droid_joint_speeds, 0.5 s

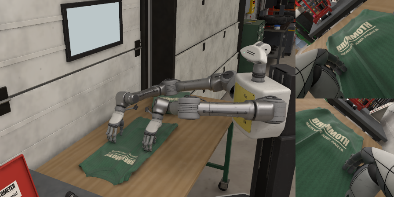R joints 63 46 -54 76 86 -58 -18, 782 -202 828, 0 0 -100, 59 81 0, 74, tips 11 6 134, 25 96 136, 7 96 135, -11 97 131. L joints 96 13 -96 91 76 -100 152, 613 -80 827, 0 0 -100, -59 -81 0, 75, tips 11 -5 134, 25 -96 136, 7 -96 135, -11 -97 131. Torso joints 618. Base. Camera 877 1383 1697, -16 -92 -37, -98 17 -1

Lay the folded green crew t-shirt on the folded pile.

[-0.02, -0.02, 0.00, -0.02, -0.01, 0.02, -0.02, 0.28, 0.000, 0.000, 0.000, 0.000, 0.000, 0.000, 0.000, 0.000, 0.000, 0.000, 0.000, 0.000, -0.03, -0.01, -0.02, -0.02, -0.02, 0.02, 0.00, 0.28, 0.000, 0.000, 0.000, 0.000, 0.000, 0.000, 0.000, 0.000, 0.000, 0.000, 0.000, 0.000, 0.000, 0.000, 0.000, 0.000]
